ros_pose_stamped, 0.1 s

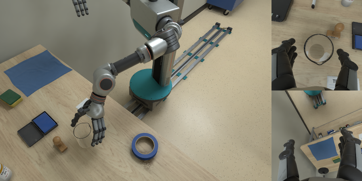R 558 25 285, 0 0 -100, 0 100 0, 126, tips 0 -75 145, 23 74 147, 0 74 147, -23 74 147. L 777 642 73, 58 28 -77, 43 -90 0, 118, tips 0 69 145, 23 -67 147, 0 -67 147, -23 -67 147. Base. Camera 782 1071 787, -32 -56 -76, -87 49 1
right_pose: {position: {x: 0.5577, y: 0.0254, z: 0.2854}, orientation: {x: 0.000, y: 1.000, z: 0.001, w: 0.000}}
right_gripper: {position: 0.1261}
right_thumb: {thumb_x: 0.0000, thumb_y: -0.0753, thumb_z: 0.1451}
right_index: {index_x: 0.0230, index_y: 0.0736, index_z: 0.1467}
right_middle: {middle_x: 0.0000, middle_y: 0.0736, middle_z: 0.1467}
right_ring: {ring_x: -0.0230, ring_y: 0.0736, ring_z: 0.1467}
left_pose: {position: {x: 0.7770, y: 0.6423, z: 0.0732}, orientation: {x: -0.916, y: -0.208, z: -0.334, w: 0.076}}
left_gripper: {position: 0.1181}
left_thumb: {thumb_x: 0.0000, thumb_y: 0.0689, thumb_z: 0.1450}
left_index: {index_x: 0.0230, index_y: -0.0669, index_z: 0.1469}
left_middle: {middle_x: 0.0000, middle_y: -0.0669, middle_z: 0.1469}
left_ring: {ring_x: -0.0230, ring_y: -0.0669, ring_z: 0.1469}
base: {forward: 0.0000, left: 0.0000, turn_left: 0.000}

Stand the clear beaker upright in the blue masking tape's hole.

right_pose: {position: {x: 0.5577, y: 0.0254, z: 0.2853}, orientation: {x: 0.000, y: 1.000, z: 0.001, w: 0.000}}
left_gripper: {position: 0.1014}
left_thumb: {thumb_x: 0.0000, thumb_y: 0.0569, thumb_z: 0.1450}
left_index: {index_x: 0.0230, index_y: -0.0569, index_z: 0.1469}
left_middle: {middle_x: 0.0000, middle_y: -0.0569, middle_z: 0.1469}
left_ring: {ring_x: -0.0230, ring_y: -0.0569, ring_z: 0.1469}
base: {forward: -0.0002, left: -0.0001, turn_left: 0.000}
